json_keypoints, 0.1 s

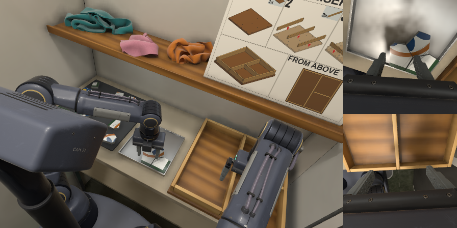R 279 -362 173, 0 0 -100, 0 -100 0, 110. L 324 -28 37, 0 0 -100, 30 -95 0, 59. Base. Camera -87 -225 717, 68 21 -70, 41 -91 12
{"right": {"points": [278.8, -362.5, 292.6, 278.7, -297.3, 172.7, 278.6, -427.3, 172.5]}, "left": {"points": [323.6, -27.9, 157.4, 335.8, -65.2, 37.4, 312.5, 9.9, 37.4]}, "base": [0.0, 0.0, 0.000]}

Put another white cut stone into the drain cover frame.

{"right": {"points": [278.6, -362.4, 292.6, 278.6, -297.3, 172.6, 278.5, -427.3, 172.6]}, "left": {"points": [333.8, -2.2, 166.9, 344.7, -42.4, 46.8, 324.0, 38.7, 46.9]}}
